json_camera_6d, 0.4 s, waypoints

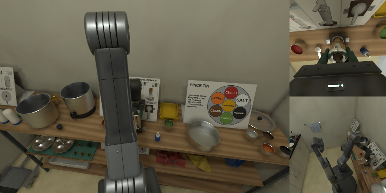R -53 118 833, 0 77 64, 99 9 -10, 54. Base. Camera 1531, 0 -76 -65
{"arm": {"position": [-0.053, 0.118, 0.833], "rotation": [0.132, -0.637, 0.759, 0.991, 0.085, -0.101], "gripper": 0.054}, "base": [0.000, 0.000, 0.000]}

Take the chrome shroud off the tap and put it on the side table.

{"arm": {"position": [-0.053, 0.078, 0.799], "rotation": [0.132, -0.637, 0.759, 0.991, 0.085, -0.101], "gripper": 0.044}, "base": [0.000, 0.000, 0.000]}
